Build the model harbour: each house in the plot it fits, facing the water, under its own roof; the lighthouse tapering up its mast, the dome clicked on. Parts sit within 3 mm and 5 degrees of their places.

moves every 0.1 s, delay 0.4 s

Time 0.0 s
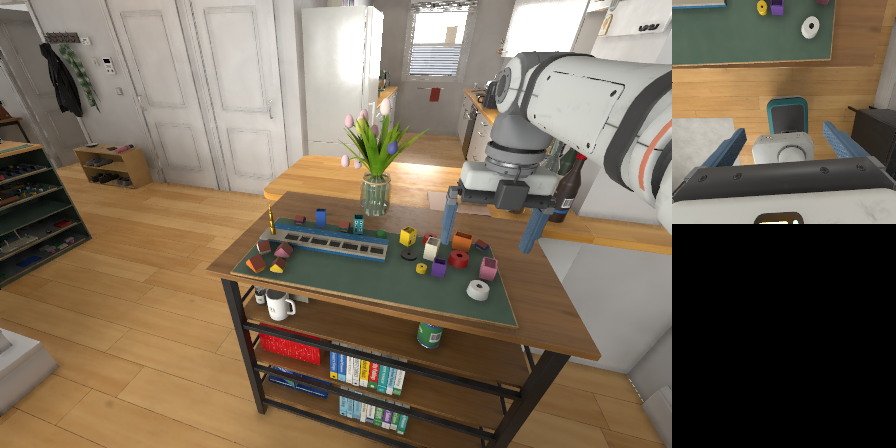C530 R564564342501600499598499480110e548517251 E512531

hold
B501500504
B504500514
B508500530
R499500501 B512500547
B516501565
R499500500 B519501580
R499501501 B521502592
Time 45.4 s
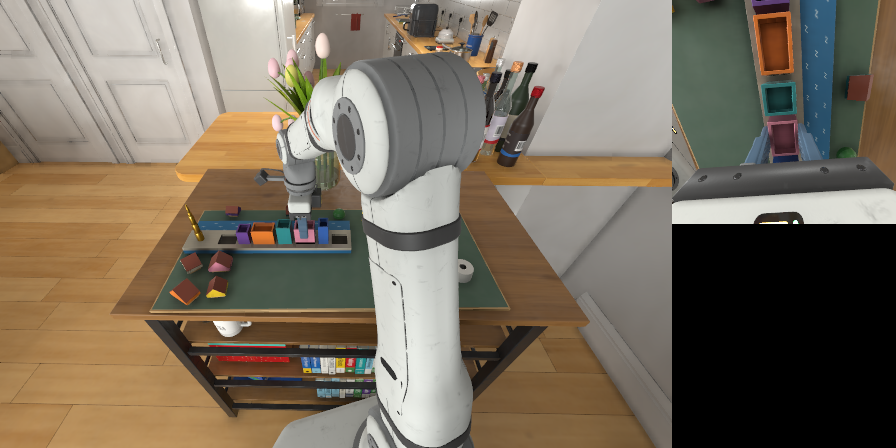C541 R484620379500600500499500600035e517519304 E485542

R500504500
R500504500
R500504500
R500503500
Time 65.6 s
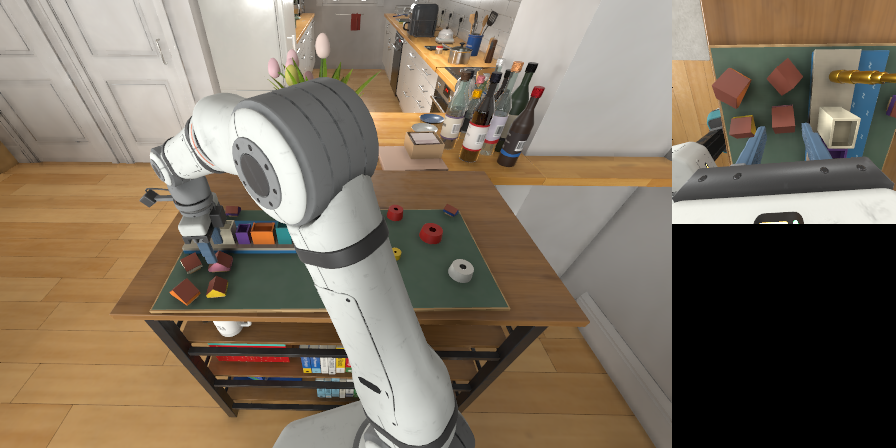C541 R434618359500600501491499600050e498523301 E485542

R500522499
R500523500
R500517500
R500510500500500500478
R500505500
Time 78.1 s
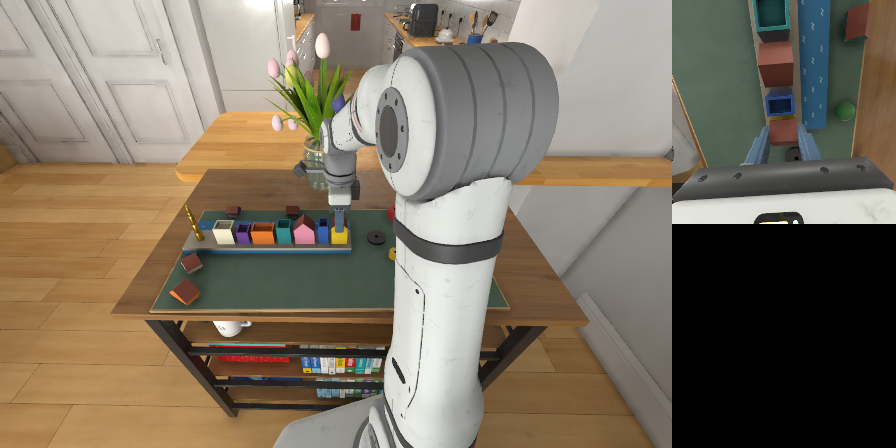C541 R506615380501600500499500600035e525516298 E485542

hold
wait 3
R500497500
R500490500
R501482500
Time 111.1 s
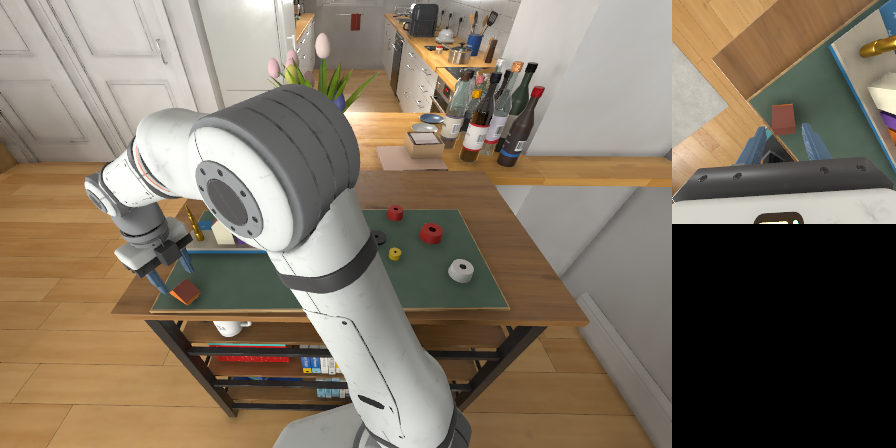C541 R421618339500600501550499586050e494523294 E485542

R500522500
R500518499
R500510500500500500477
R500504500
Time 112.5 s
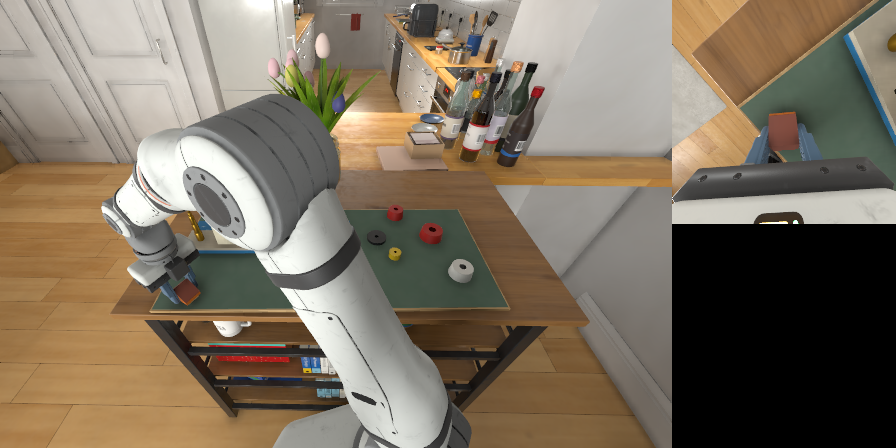C541 R421629339500600501550499586035e490525296 E485542

R522473524500491500500
R529474531500488500500
R533476535500487500500
R534478536500486499500
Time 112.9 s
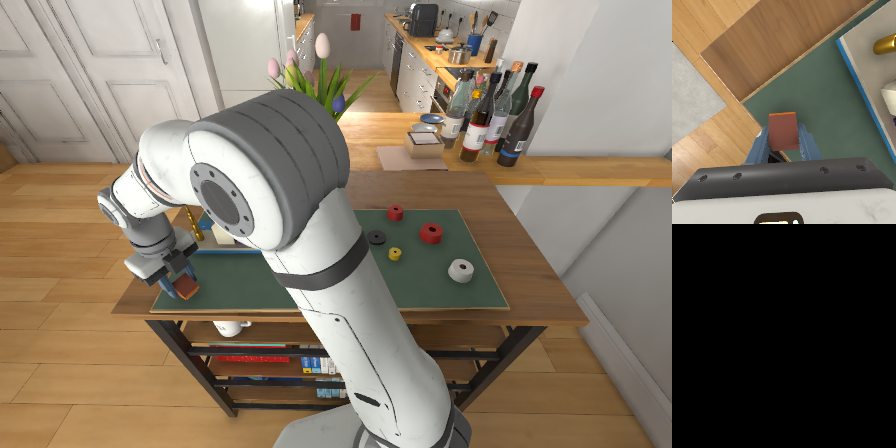C541 R422623340500600501548499587035e493524295 E485542

R534481536500486499500
R534483537501486500500
R535485538501486500500
R534488537500486500500
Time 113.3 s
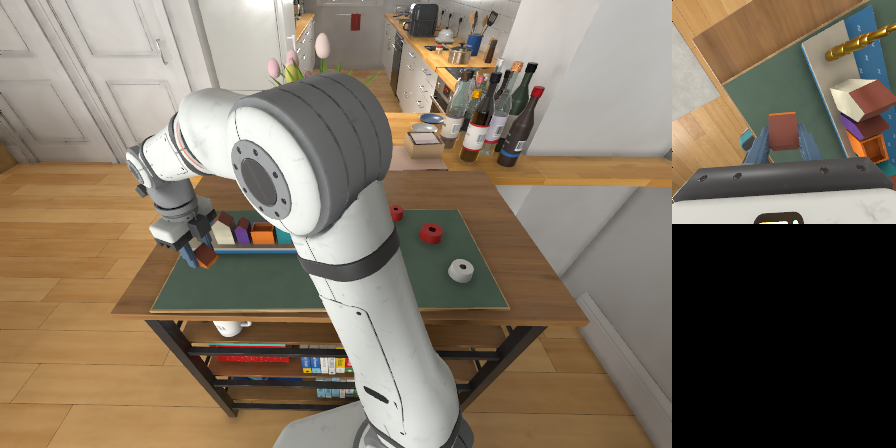C541 R433612352500600500534500594035e500521297 E485542

R529495532500488499500
R523502525501490499500
R514513514501494500500
R506522506
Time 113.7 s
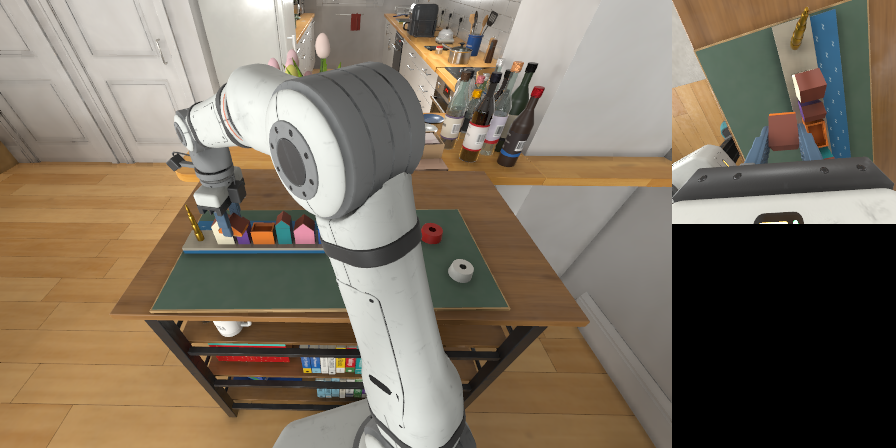C541 R448605368500600500514500599035e506520300 E485542

R501522501
R500514500
R500506500
R500502500
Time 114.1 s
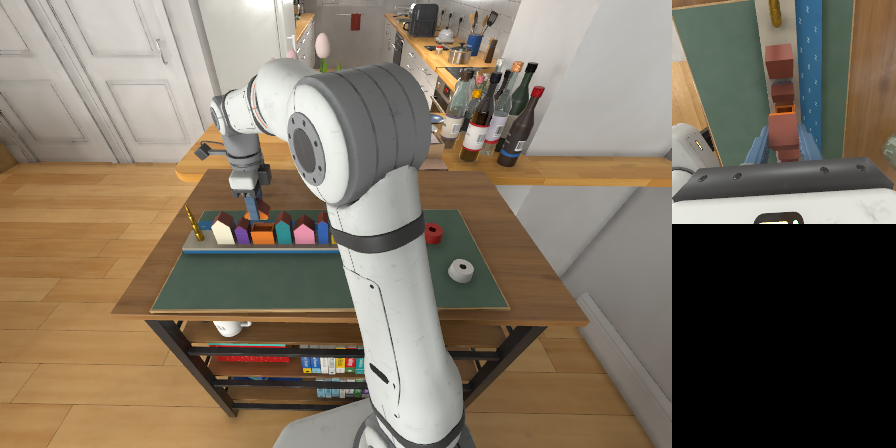C541 R458606379500600500499500600035e508521305 E485542

hold
hold
hold
R500502500
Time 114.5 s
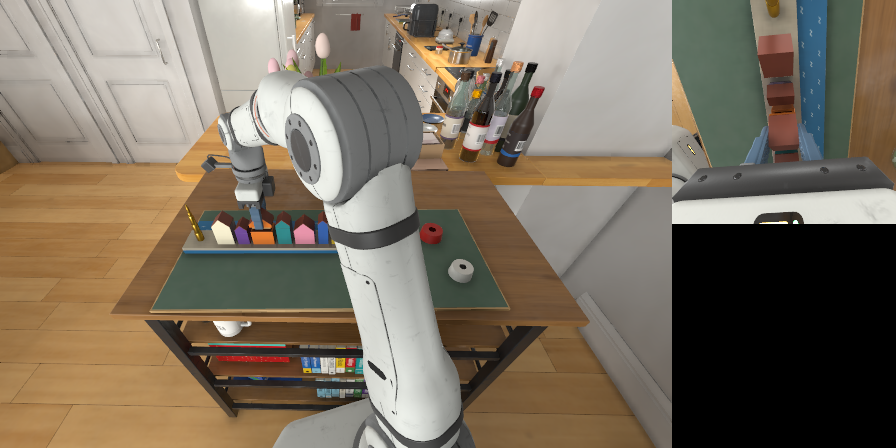C541 R458612379500600500499500600035e507522307 E485542

R500504500
R501506500
R501506500
R500506500
R500505499500500499500
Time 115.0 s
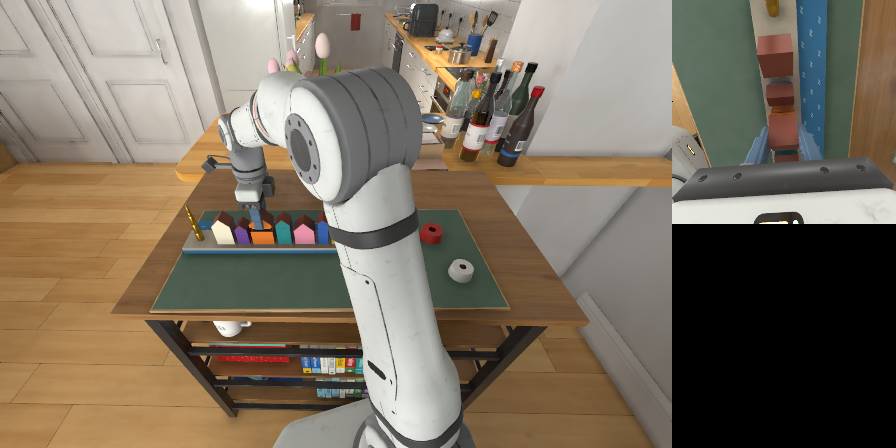C541 R458613379500600500499500600035e507522307 E485542

R500503499
hold
hold
R500502500500500500514
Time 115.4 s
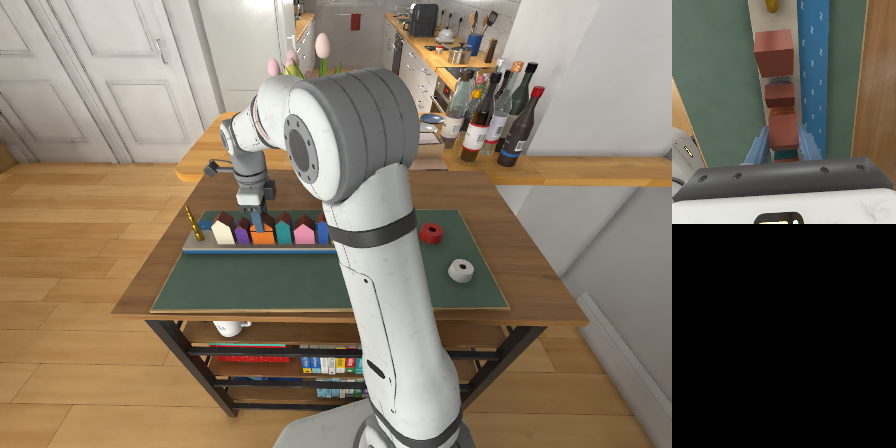C541 R458615379500600500499500600035e507523308 E485542

R500502500500500500512
R500501500
hold
R500496500
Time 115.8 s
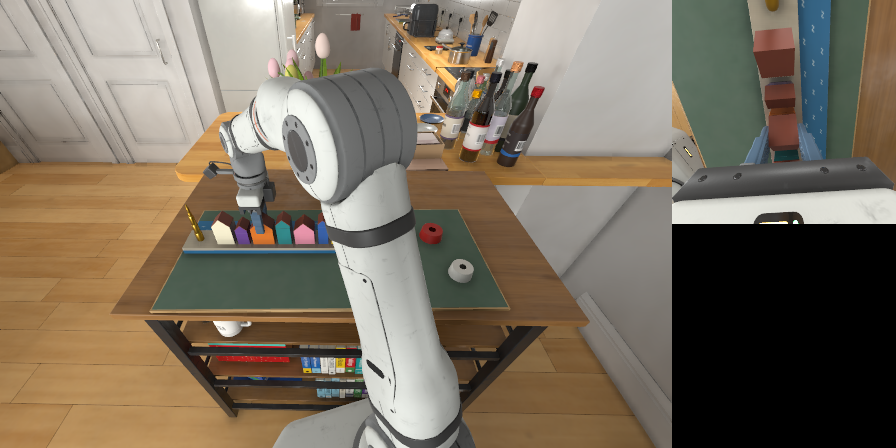C541 R458616379500600500499500600035e506523308 E485542

R500488500
R501478500
R502470499
R509468500500499499524
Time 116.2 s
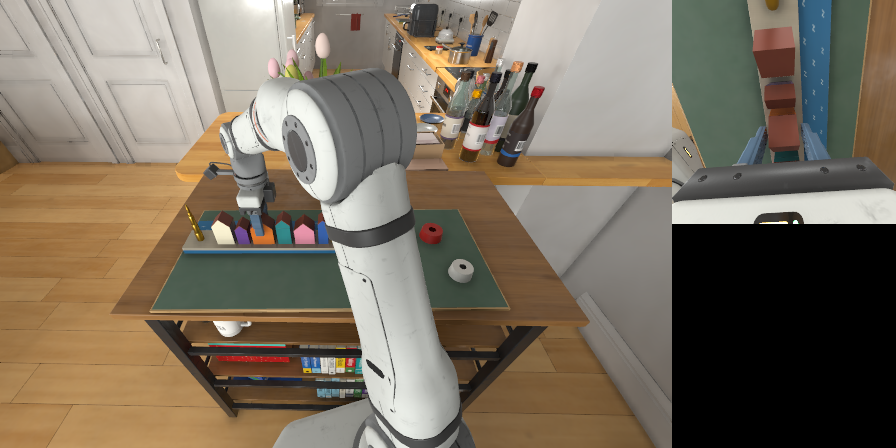C541 R458616379500600500499500600047e506523308 E485542

R526476501500497497500
R543487502500494495500
R553496503500493493500
R557501503500492492500
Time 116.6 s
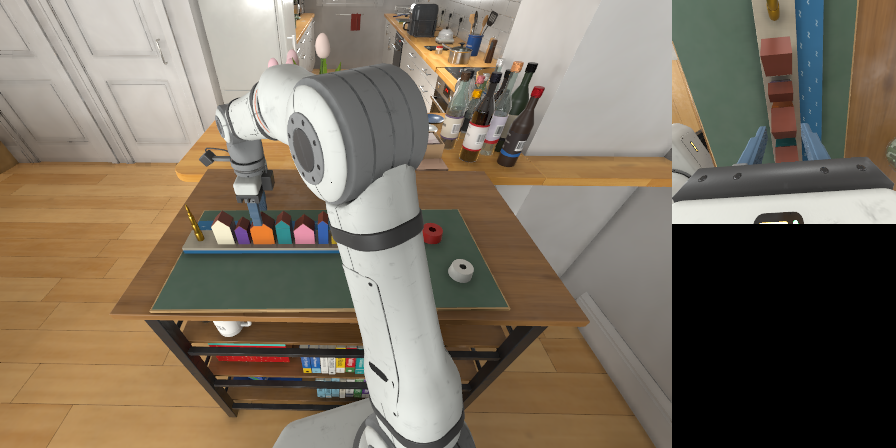C541 R458608379500600501499499600047e508522306 E485542

R559504503501492492500
R559505503501492492500
R559507504501492492500
R558508504501492493500
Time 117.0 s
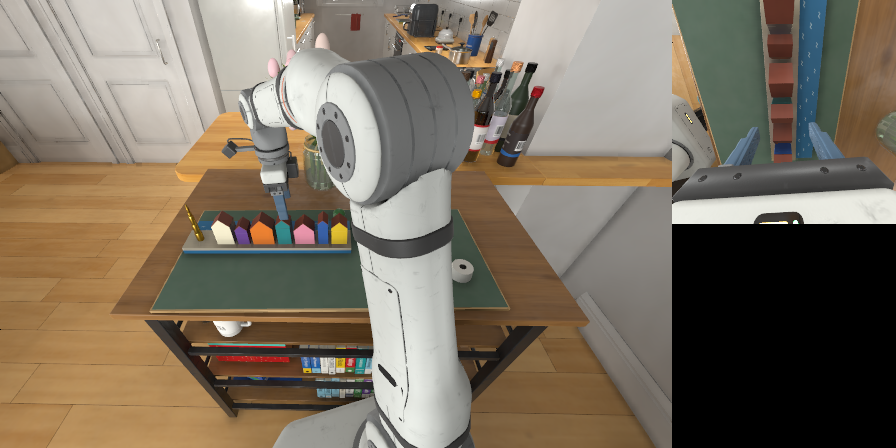C541 R477602380508600501491500600071e514519302 E485542

R559509504502492493500
R559510504502492492500
R558511504502492492500
R557512504503492492500
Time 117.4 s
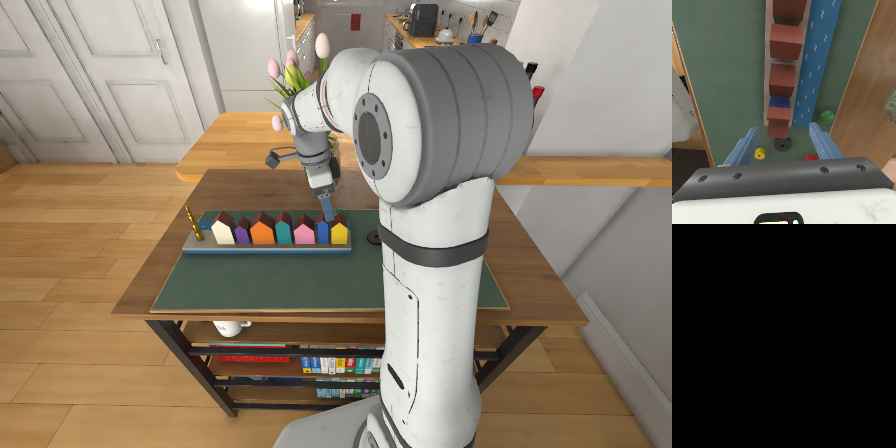C541 R499604382517598503480500598071e521517298 E485542

R558512504503492493500
R557512504503492493500
R557514505503492493500
R556515505503492493500
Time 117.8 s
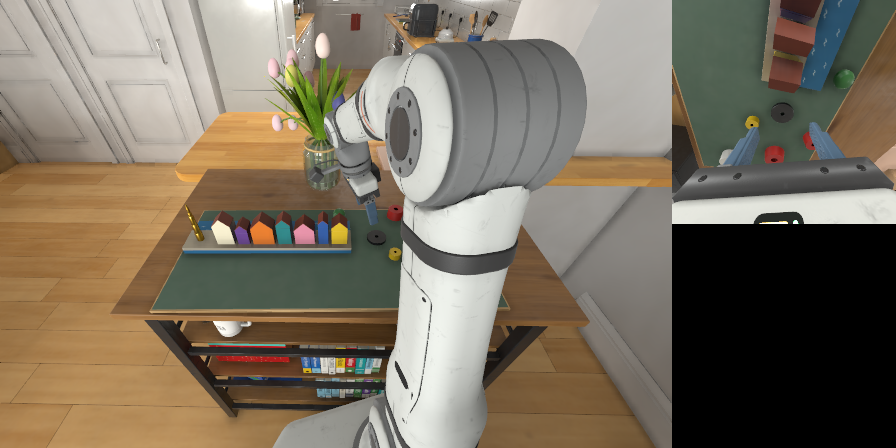C541 R527608383527596509468501595071e526515295 E485542

R553516504503493493500
R546517504503494494500
R531515503503495496500
R518512502
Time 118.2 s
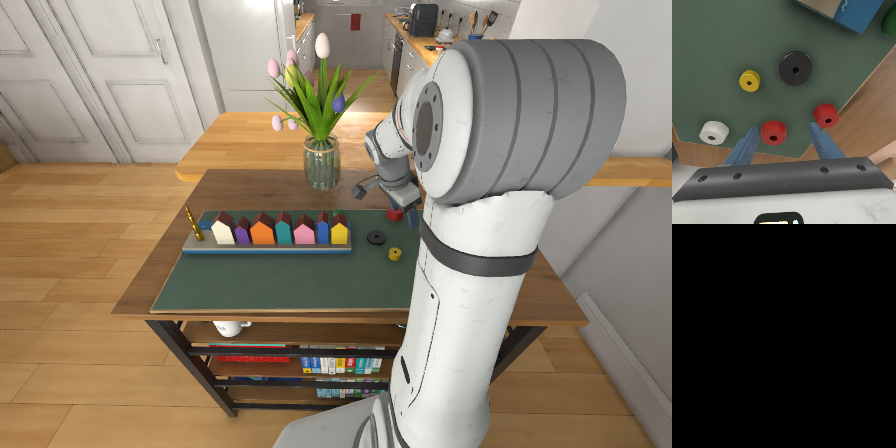C541 R551614385534593516457500590071e531515294 E485542

R507506501501499498500
R502502500
hold
hold
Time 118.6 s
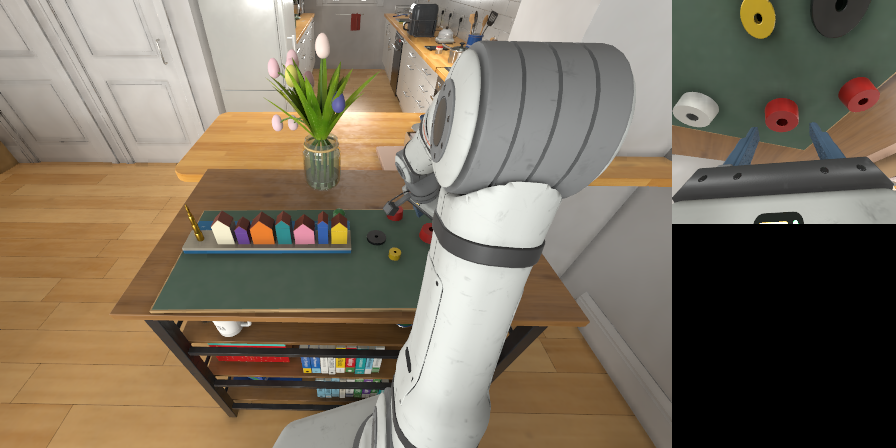C541 R567620387538590522450500586071e535516297 E485542

R500508500
R500516500
R500518500
R499515500500500501477
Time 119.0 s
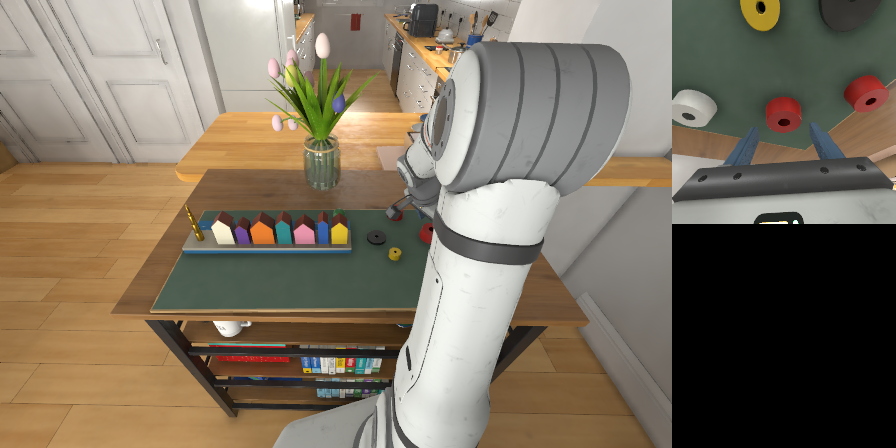C541 R568621387540589523449501586071e535516298 E485542

R499509500
R500503500500500500500
hold
R500500500
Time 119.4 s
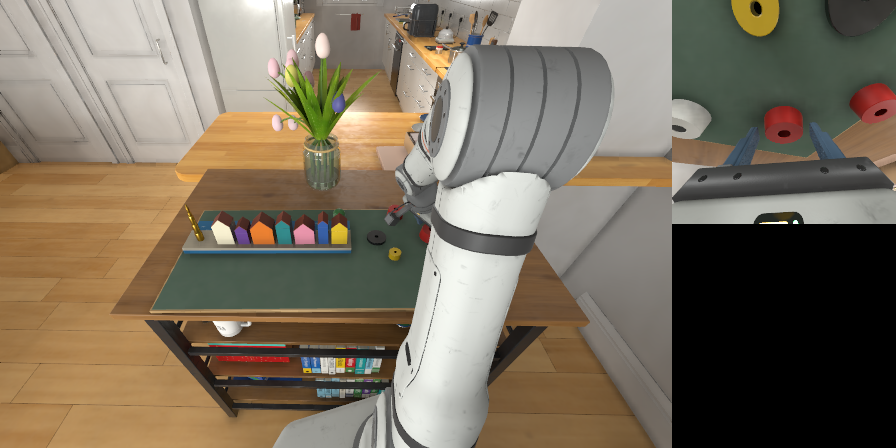C541 R568627387540589523449501586071e536517301 E485542

hold
hold
hold
R500500500500500500490
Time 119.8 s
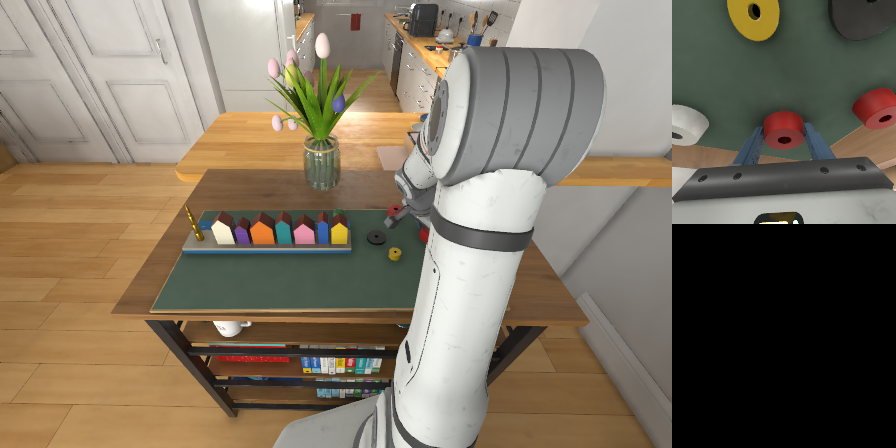C541 R568629387539589523449500586056e536518302 E485542

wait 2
R500491500
R498482500
R489473499
R477470498
R463472498
R454476498
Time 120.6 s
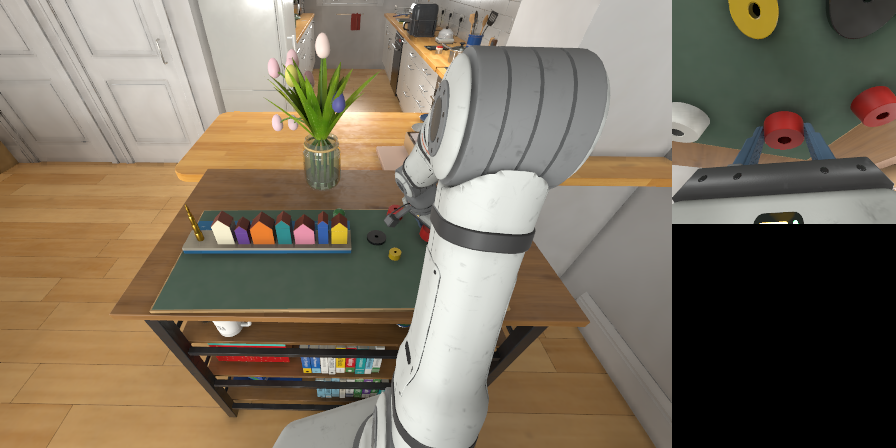C541 R568628387539589523449501586055e536517301 E485542

R449480498
R448482498
R447485498
R447487497
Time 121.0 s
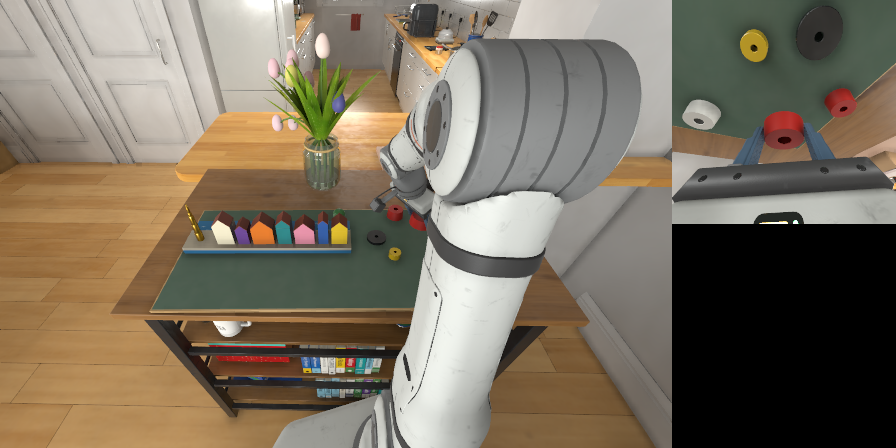C541 R559616386540589523449500586055e533515294 E485542

R447487497
R446488497
R446489498
R446490498
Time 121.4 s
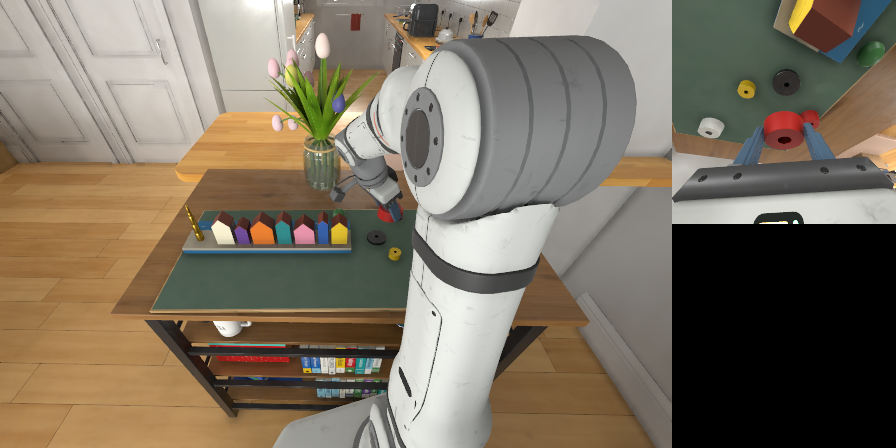C541 R537608385540589523449500586055e528514290 E485542

R446490498
R445491498
R445492498
R446492498
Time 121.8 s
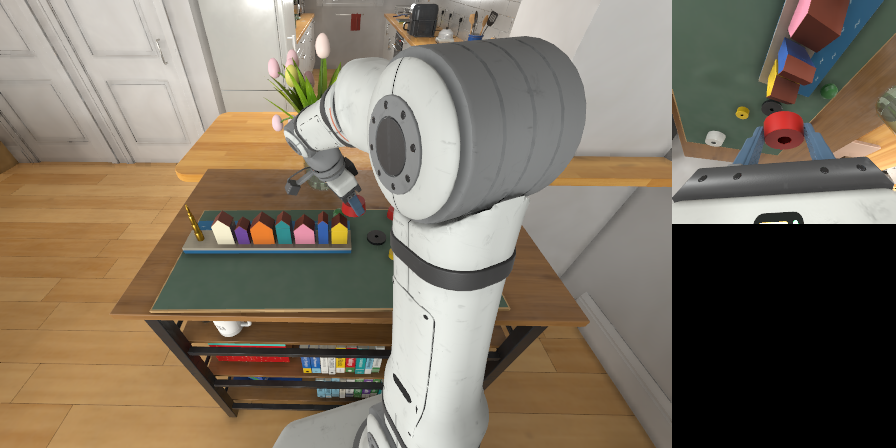C541 R515603384540589523449500586055e523515291 E485542

R446492498
R446492498
R446493497
R446493497
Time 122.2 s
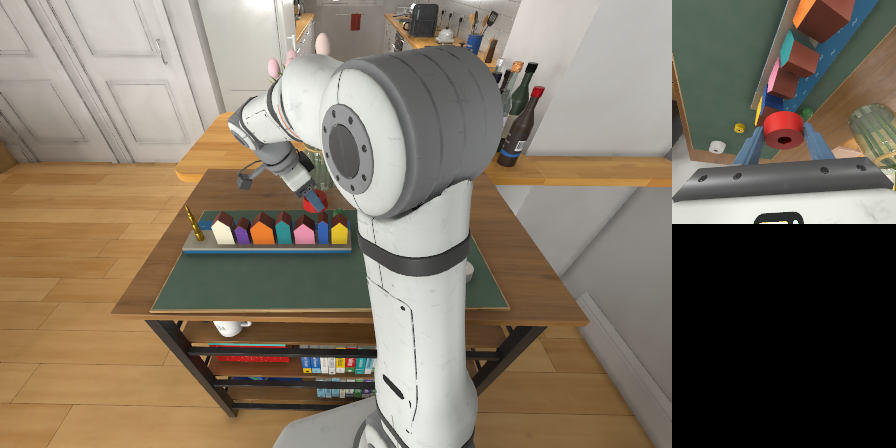C541 R489598383540589523450500586055e516517295 E485542

R446494497
R446495498
R446495498
R445495498
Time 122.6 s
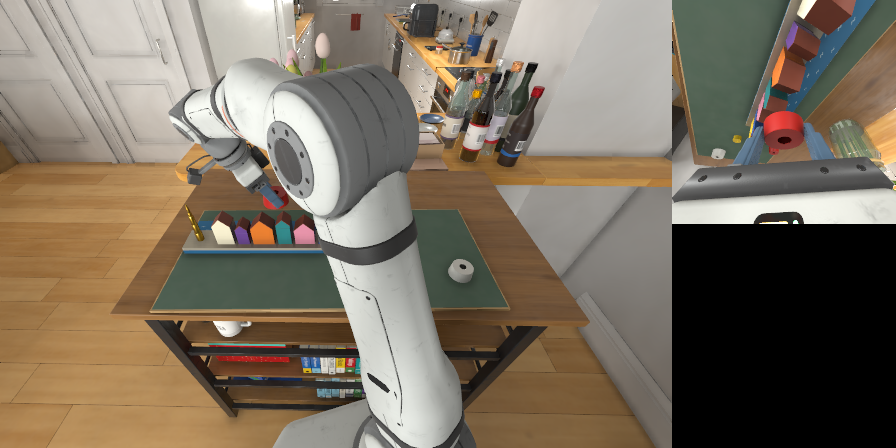C541 R466595382540589523450500586055e505521301 E485542

R445497497
R447498497
R453500498
R461502498
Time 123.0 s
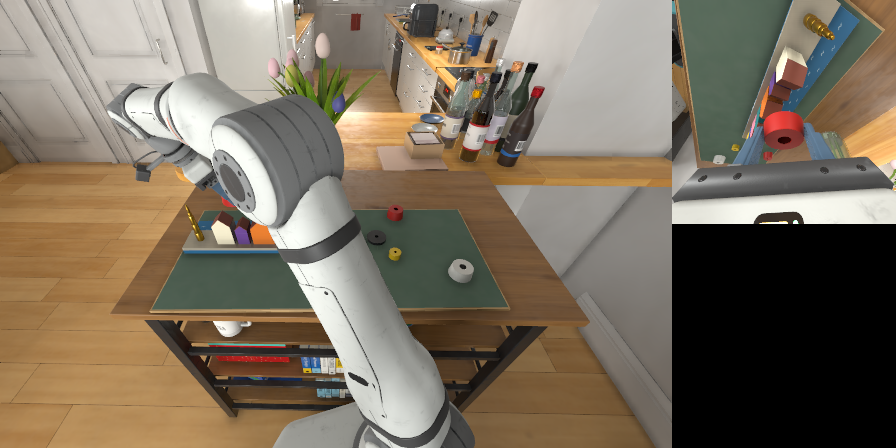C541 R442592380540589523450500586055e491528306 E485542

R475505499
R487507499
R496504500
hold
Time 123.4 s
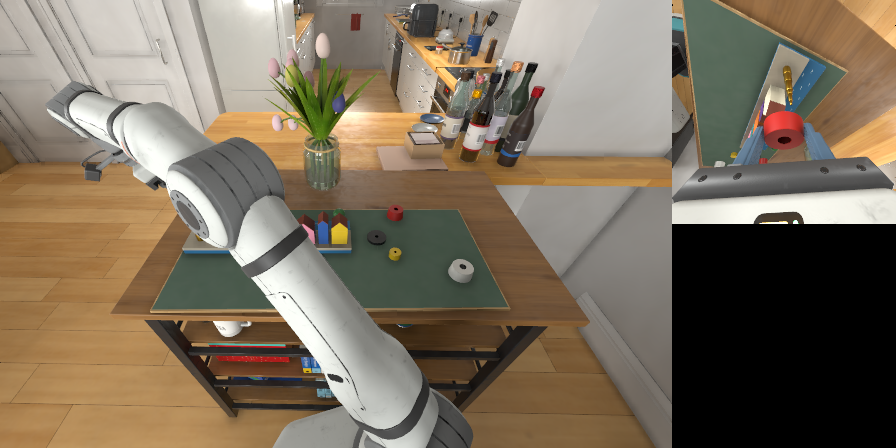C541 R421592379540589523450500587055e475541312 E485542

hold
hold
hold
R500503500
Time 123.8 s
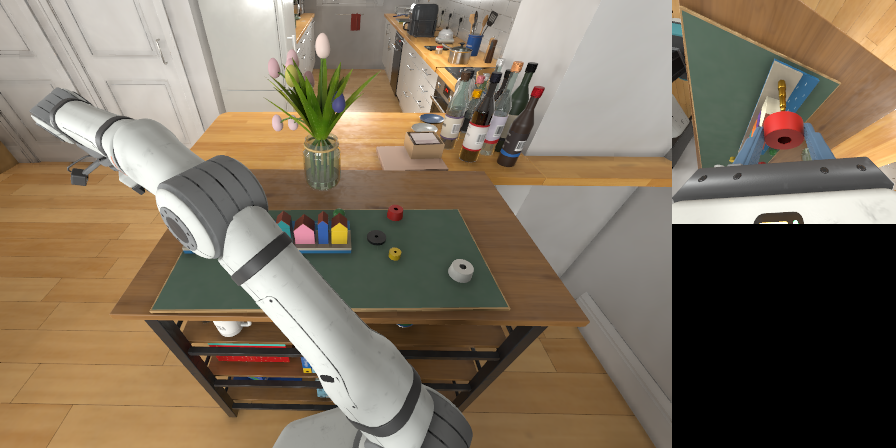C541 R415594379540589523450500587055e469547313 E485542

R500507500
R500513500
R500519500
R500526500
R500531500
R500532500
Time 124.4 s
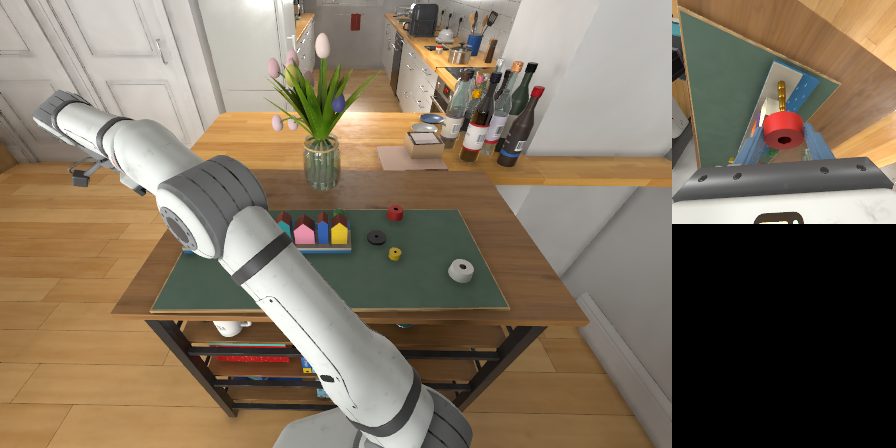C541 R415595379540589523450500586055e469547313 E485542

R500529500
R500521500
R500513500
R500505500
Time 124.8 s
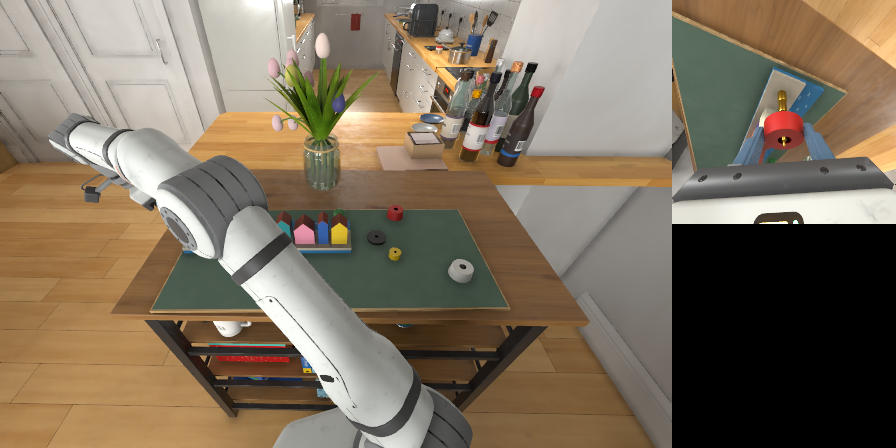C541 R415606379540589523450500586055e469547313 E485542

hold
hold
hold
hold
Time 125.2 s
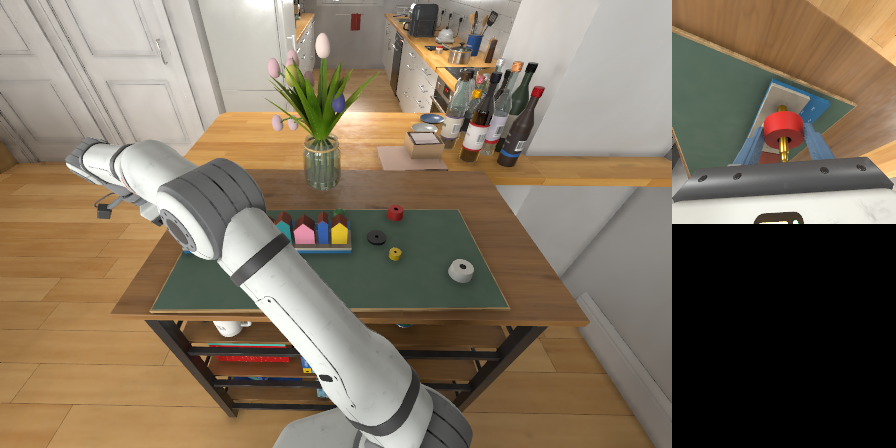C541 R415615379540589523450500586055e468549314 E485542

R500500499501500499500
R500500499502500496500
R500501499503500495500
R500503499
R501504499
R501504500
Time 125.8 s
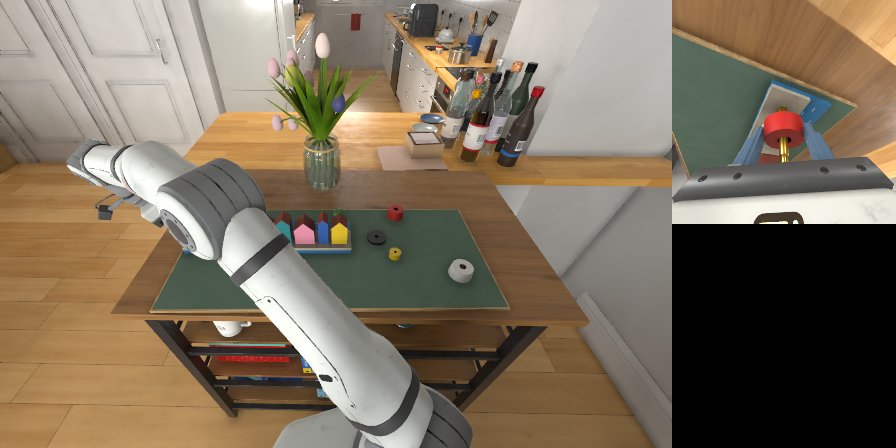C541 R415616379540589524450500586055e468549314 E485542

R500505500
R500506500
R500506500
R500505500
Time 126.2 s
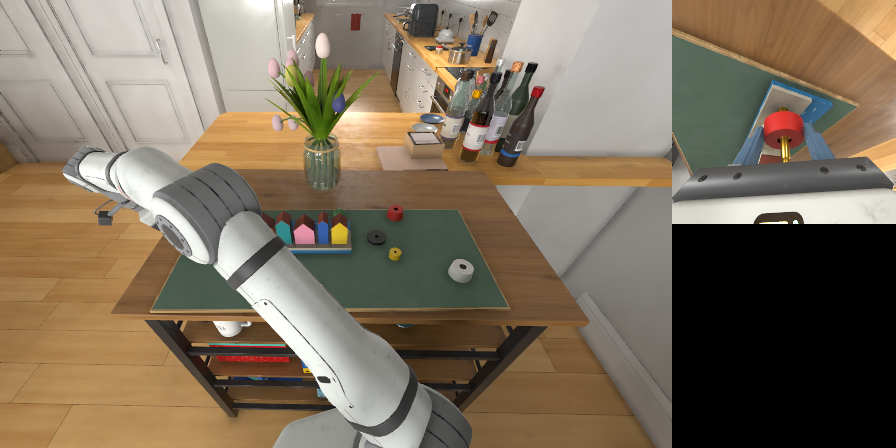C541 R415617379544586526450499586055e466550314 E485542

R500504500
R500505500
R500505500
R500505500
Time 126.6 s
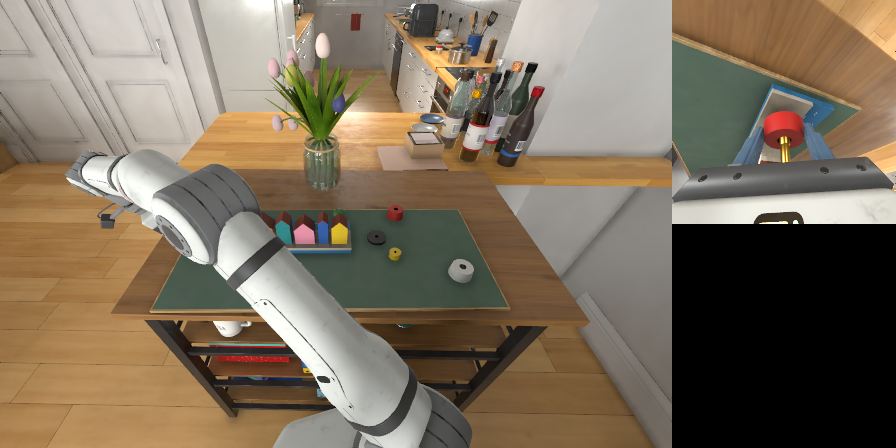C541 R415619379544586526450499586055e466550314 E485542

R500505500
R500506500
R500504500
hold
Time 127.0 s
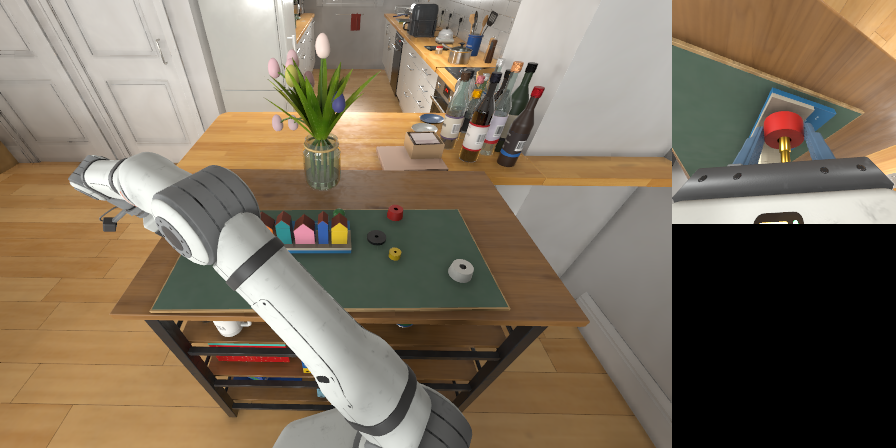C541 R415621379544586526450500586055e466551314 E485542

hold
R500500500500500500514
R500500500500500500512
hold
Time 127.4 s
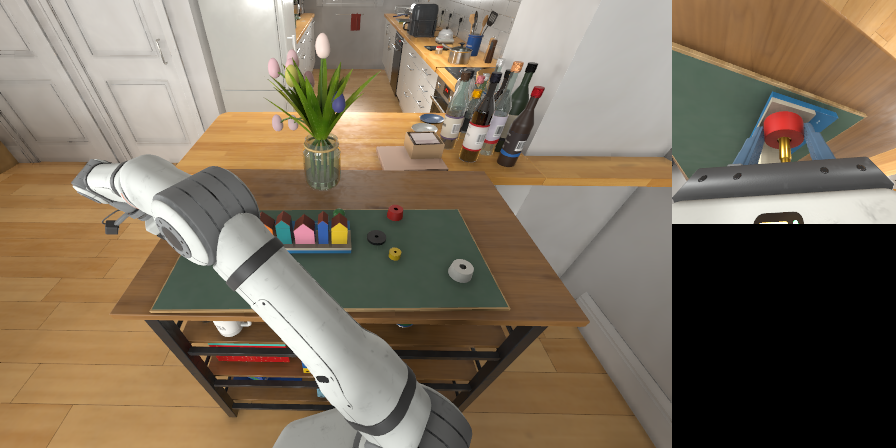C541 R415624379544586526450499586055e465551314 E485542

hold
R500498499
R500490499
R501480500
R505468500
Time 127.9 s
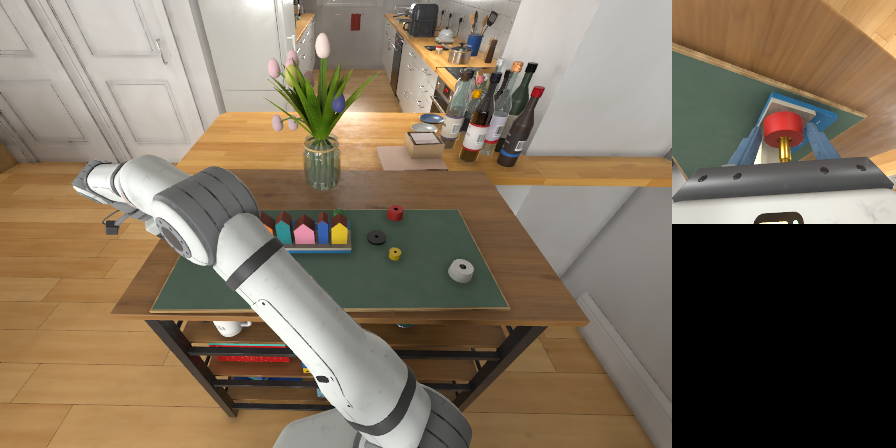C541 R415624379544586526450500586067e465551314 E485542

R511460500499500501503
R526462500498501502500
R542470499498502503500
R551479499498503504495
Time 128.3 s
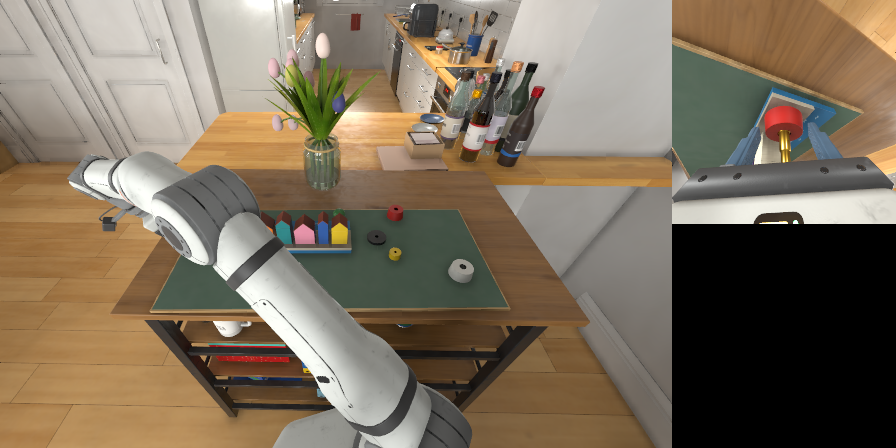C541 R415620379544586526450499586067e466550314 E485542

R554485498498503504500
R555491498498502504500
R555494497497502504500
R555497496497503504500
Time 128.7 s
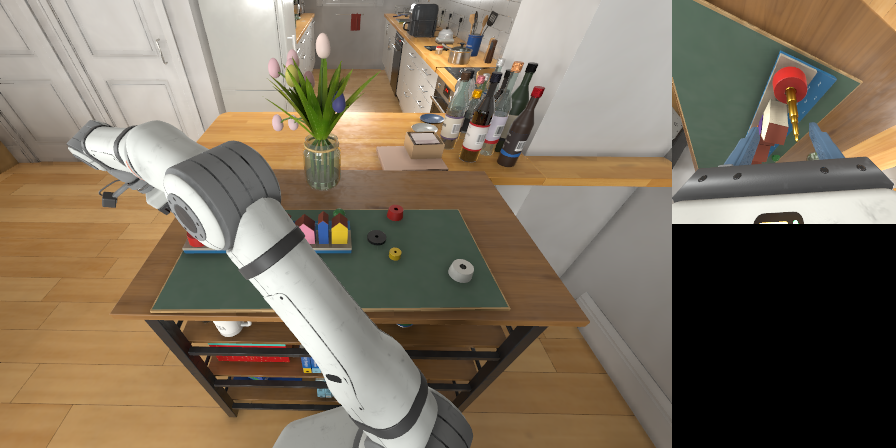C541 R426605379542588524451500587070e476540311 E485542

R555499496498503504500
R555500495498503505500
R555501494498503505500
R555502494498502504500
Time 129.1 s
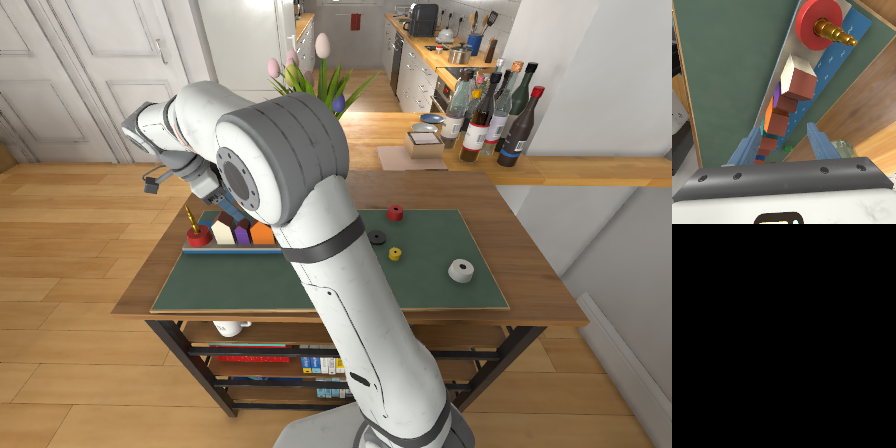C541 R449600378537591519454500589065e494526305 E485542

R555503493497502504500
R555504493497503504500
R555505492498503504500
R555505492498503504500
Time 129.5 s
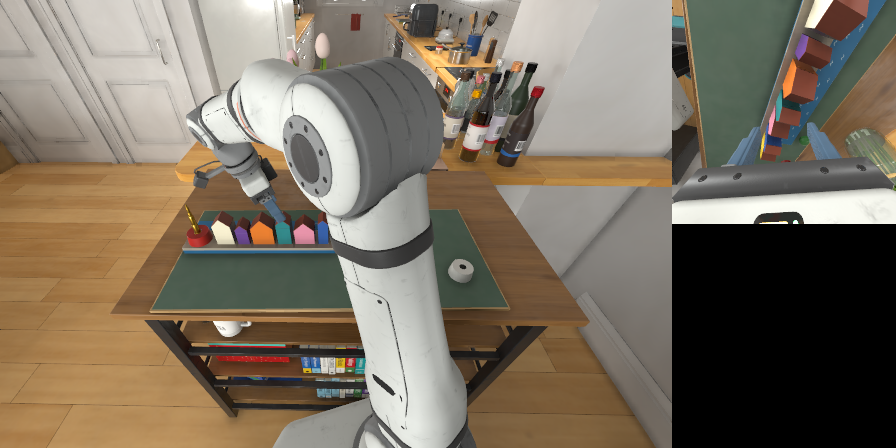C541 R470601376531594515457499590065e510519298 E485542

R555505491498502504500
R554507491498502504500
R553508490498503504500
R554508489499503504500
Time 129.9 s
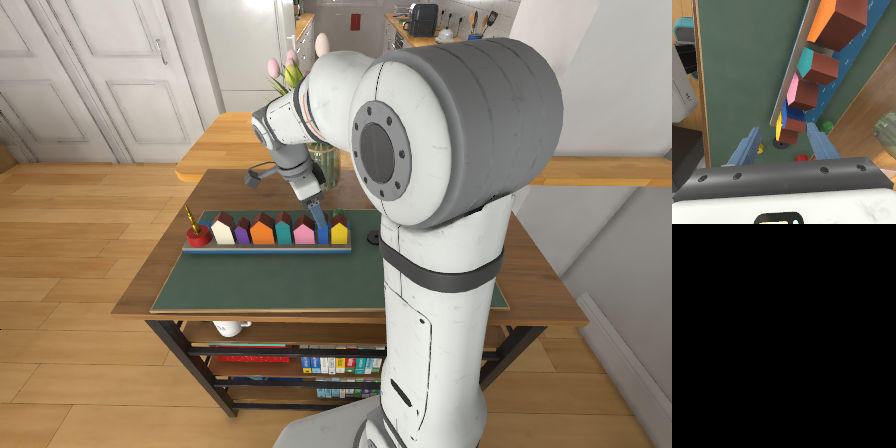C541 R496603373525596510461500592065e522515289 E485542

R554508489499502504500
R554509489498502504500
R553510489498503504500
R553511488498503504500
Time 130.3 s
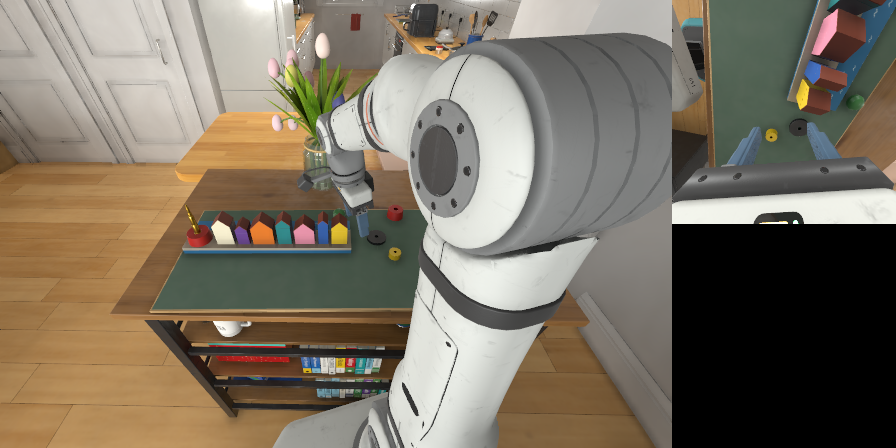C541 R519606369518598506464501593065e529513282 E485542

R553512487498502504500
R552514487499502504500
R551515487499503504500
R548516487498503503500
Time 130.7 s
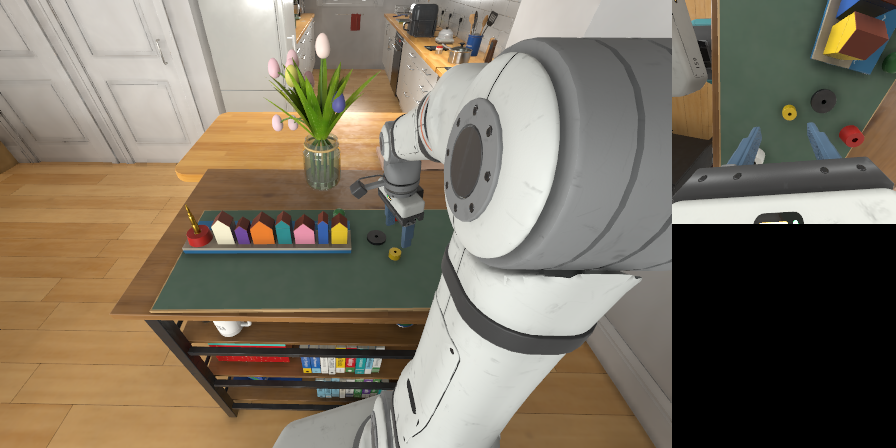C541 R542610364511599504468500595065e532513278 E485542

R543517488498502503500
R531516492499501502500
R517512495
R507507498
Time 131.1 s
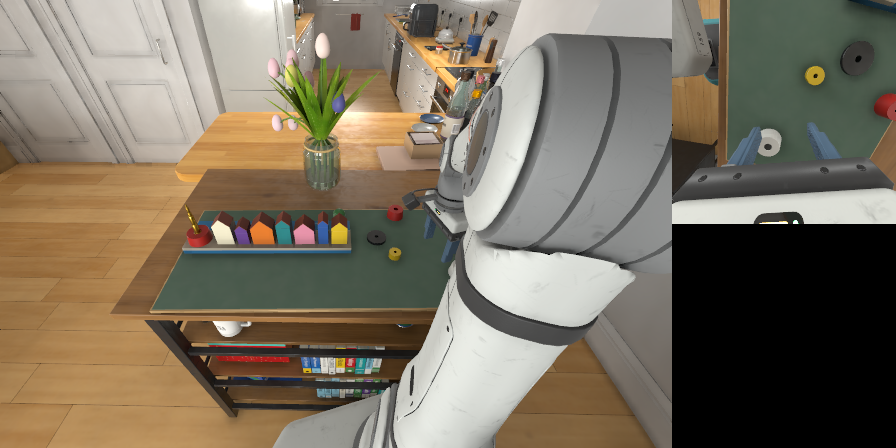C541 R564616359504600501471500596065e535513281 E485542

hold
hold
hold
R499507501
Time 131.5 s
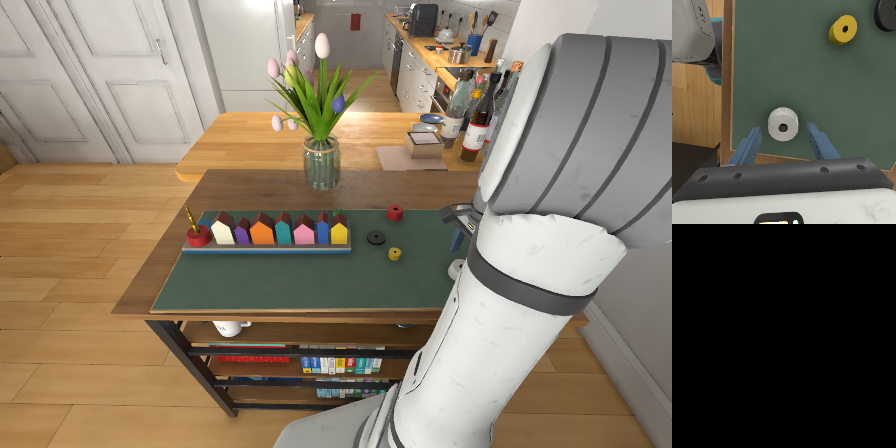C541 R577622355500600500473500596065e540514286 E485542

R500515501
R500517501
R500513500500500500478
R500507499
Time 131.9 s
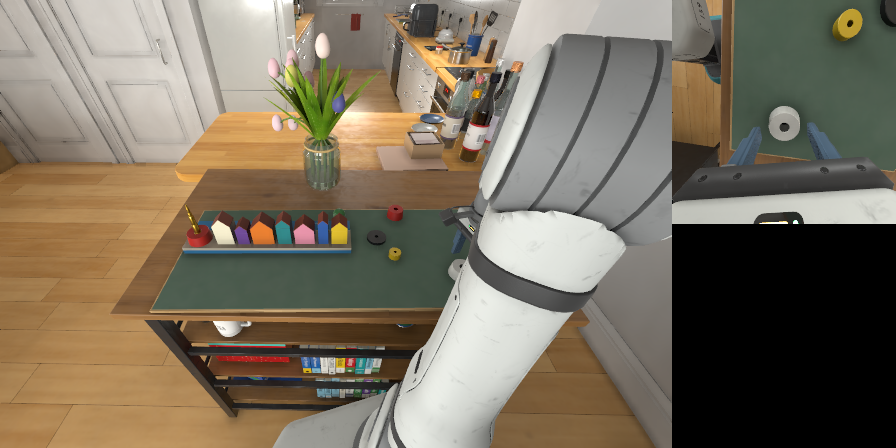C541 R578623355500600500473501596065e540514286 E485542

R500503500
hold
hold
hold
